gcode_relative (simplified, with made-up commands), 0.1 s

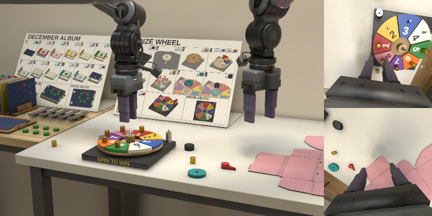R 381 -323 112, 0 0 -100, 86 -52 0, 66. L 337 41 84, 0 0 -100, -100 6 0, 29. Base. Camera -765 -542 421, 89 39 -24, 40 -92 -1

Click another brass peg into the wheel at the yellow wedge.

T2 G91 G1 X-1.2 Y22.1 Z-12.0 A-0.1 B0.0 C-1.8 S28.8
